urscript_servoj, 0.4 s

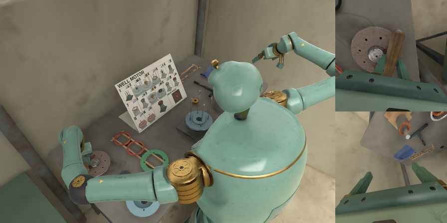R joints 77 125 -58 118 -108 70 -172, 341 -610 300, 55 -27 -79, 44 90 0, 110. L joints 84 54 -83 71 112 -97 27, 562 421 47, 1 0 -100, 34 94 0, 29. Torso joints 277. Base. Camera -131 476 952, 55 -45 -70, -65 -76 -1
servoj([1.3373, 2.1855, -1.0158, 2.0593, -1.8894, 1.2252, -3.0074]) # right
rq_move(0) # right
servoj([1.4608, 0.9449, -1.4420, 1.2445, 1.9602, -1.6965, 0.4638]) # left
rq_move(187) # left
set_torso([0.277])
set_base([0.000, 0.000, 0.0000])

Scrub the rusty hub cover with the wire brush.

servoj([1.3348, 2.1841, -1.0111, 2.0609, -1.8917, 1.2284, -3.0044]) # right
servoj([1.4776, 0.7544, -1.4220, 0.9558, 1.9575, -1.7120, 0.3714]) # left
rq_move(253) # left
set_base([0.000, 0.000, -0.0001])
